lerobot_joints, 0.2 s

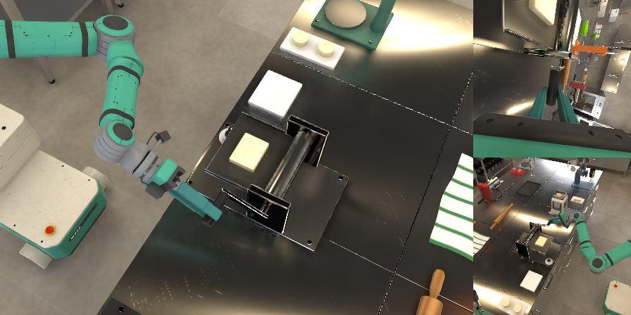R joints -54 71 83 115 -23 -70 -150, 809 12 174, 88 -1 -48, 48 0 88, 26. Camera 1049 -308 1188, -23 42 -88, 88 48 0
{"j1.pos": -54.1, "j2.pos": 70.5, "j3.pos": 82.7, "j4.pos": 114.6, "j5.pos": -23.5, "j6.pos": -69.7, "j7.pos": -149.9, "grip.pos": 20}

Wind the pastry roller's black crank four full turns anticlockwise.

{"j1.pos": -55.1, "j2.pos": 66.8, "j3.pos": 86.3, "j4.pos": 113.0, "j5.pos": -19.4, "j6.pos": -67.0, "j7.pos": -150.2, "grip.pos": 14}
